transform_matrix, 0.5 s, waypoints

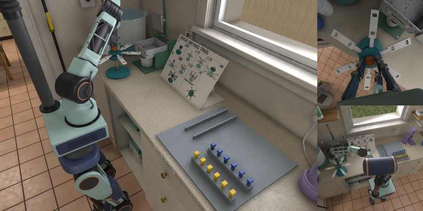R 387 509 199, 0 0 -100, 76 -65 0, 35. Base. Camera -54 -780 793, 40 67 -63, 86 -51 0
matrix: 0.652 0.758 0.003 0.387 0.758 -0.652 -0.002 0.509 0.001 0.003 -1.000 0.199; gripper: 0.035
base: 0.000 0.000 0.000

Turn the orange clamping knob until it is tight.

matrix: 0.774 0.633 0.002 0.387 0.633 -0.774 -0.002 0.509 0.001 0.003 -1.000 0.198; gripper: 0.028
